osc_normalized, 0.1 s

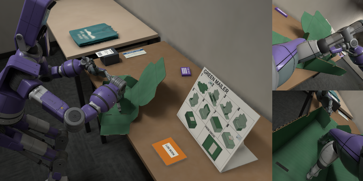R 521 -91 798, 4 -3 -100, 3 100 -3, 96, tips 15 -12 123, 21 104 125, 4 106 125, -13 107 122. L 431 90 851, -15 -97 -20, -99 16 -5, 80, tips 123 -11 37, 21 -106 124, 4 -106 125, -13 -107 121. Base. Camera 475 -1444 1818, 9 82 -57, 99 -15 -7

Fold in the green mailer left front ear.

[0.000, 0.000, 0.000, 0.000, 0.000, 0.000, -1.00, 0.000, 0.000, 0.000, 0.000, 0.000, 0.000, 0.000, 0.000, 0.000, 0.000, 0.000, 0.000, -0.019, -0.030, 0.000, 0.031, -0.004, 0.002, -0.66, 0.000, 0.000, 0.000, 0.000, 0.000, 0.000, 0.000, 0.000, 0.000, 0.000, 0.000, 0.000, 0.000, 0.000, 0.000]
